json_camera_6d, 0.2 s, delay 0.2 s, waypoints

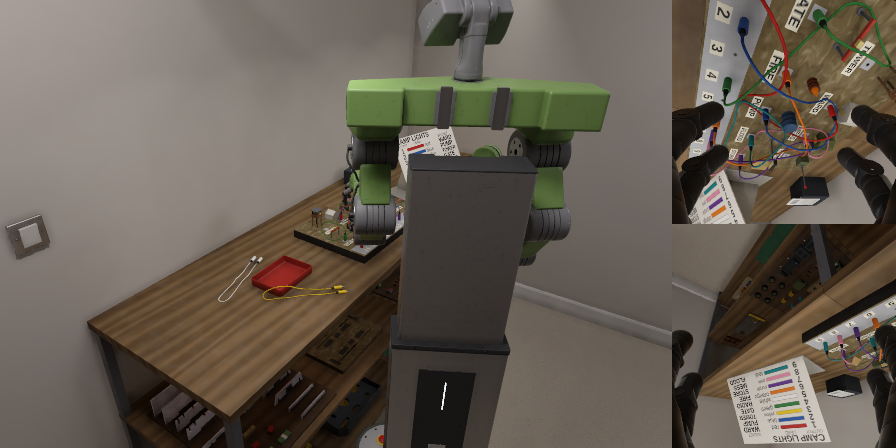R 451 -84 1659, -5 46 89, -100 5 -8, 126, tips 19 -74 146, 18 74 147, -18 74 146, -18 -74 147. L 95 -82 1731, 1 60 80, -97 -20 16, 92, tips 19 57 147, 18 -52 147, -18 -52 147, -18 52 147. Base. Camera 921, 0 -89 -47
{"right": {"position": [0.451, -0.084, 1.659], "rotation": [0.077, 0.887, -0.456, -0.996, 0.048, -0.076], "gripper": 0.126, "thumb": [0.019, -0.074, 0.146], "index": [0.018, 0.074, 0.147], "middle": [-0.018, 0.074, 0.146], "ring": [-0.018, -0.074, 0.147]}, "left": {"position": [0.095, -0.082, 1.731], "rotation": [-0.251, 0.777, -0.577, -0.968, -0.198, 0.155], "gripper": 0.092, "thumb": [0.019, 0.057, 0.147], "index": [0.018, -0.052, 0.147], "middle": [-0.018, -0.052, 0.147], "ring": [-0.018, 0.052, 0.147]}, "base": [0.000, 0.000, 0.000]}

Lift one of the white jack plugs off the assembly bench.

{"right": {"position": [0.452, -0.084, 1.658], "rotation": [0.077, 0.887, -0.455, -0.996, 0.047, -0.076], "gripper": 0.125, "thumb": [0.019, -0.074, 0.146], "index": [0.018, 0.074, 0.147], "middle": [-0.018, 0.074, 0.147], "ring": [-0.018, -0.074, 0.146]}, "left": {"position": [0.000, -0.062, 1.741], "rotation": [-0.225, 0.720, -0.657, -0.974, -0.178, 0.139], "gripper": 0.067, "thumb": [0.019, 0.043, 0.145], "index": [0.018, -0.038, 0.138], "middle": [-0.018, -0.038, 0.139], "ring": [-0.018, 0.038, 0.138]}, "base": [0.000, 0.000, -0.001]}
